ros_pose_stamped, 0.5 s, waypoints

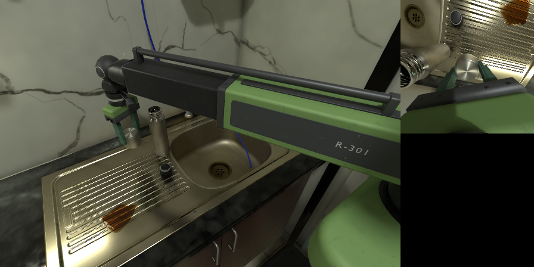R 745 344 994, 1 0 -100, -44 90 0, 59. Camera 104 435 1479, 66 -41 -63, -54 -84 -3
pose: {position: {x: 0.7447, y: 0.3441, z: 0.9939}, orientation: {x: -0.227, y: 0.974, z: 0.001, w: 0.003}}
gripper: {position: 0.0592}

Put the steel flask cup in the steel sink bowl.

pose: {position: {x: 0.6370, y: 0.2831, z: 0.9936}, orientation: {x: -0.129, y: 0.992, z: 0.002, w: 0.001}}
gripper: {position: 0.0496}
